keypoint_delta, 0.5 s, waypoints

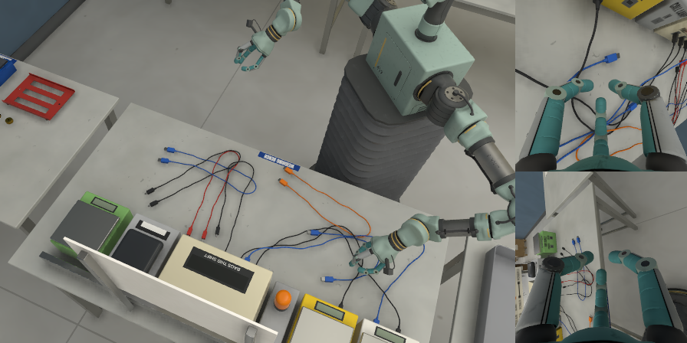R -9 1145 1180, -70 67 -24, 64 74 22, 27, tips 0 -21 146, 19 11 147, -18 11 147. L 384 1301 452, -59 79 -17, -76 -61 -21, 27, tips 0 21 147, 18 -11 147, -18 -11 147. Base. Camera 1369, 4 85 52, 100 -5 0

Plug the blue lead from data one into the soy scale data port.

R500500501500500499500500499 L491525498484476492476485491t500500500i500500499m499500500 B500500500
